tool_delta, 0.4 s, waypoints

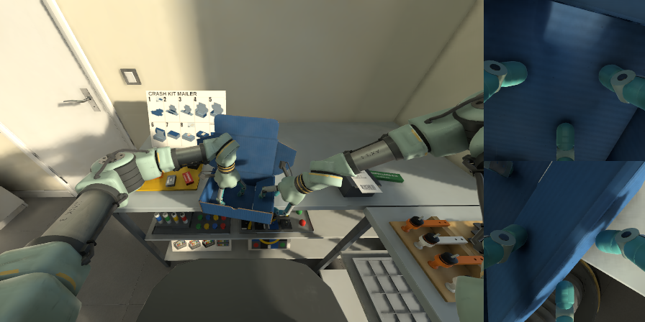R 111 517 355, -47 85 24, 87 49 -4, 61, tips 0 -43 146, 31 20 146, -31 18 145. L -54 544 399, 0 100 -1, -54 1 84, 68, tips 0 41 147, 39 -21 147, -36 -19 146. Base. Head 0 42. Camera 1412, 0 67 74, 100 0 0

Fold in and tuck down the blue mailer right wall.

R494504512459500504486t500508499i494495499m505497500 L503499518499500499516t500503500i507488502m492496502 B500500500
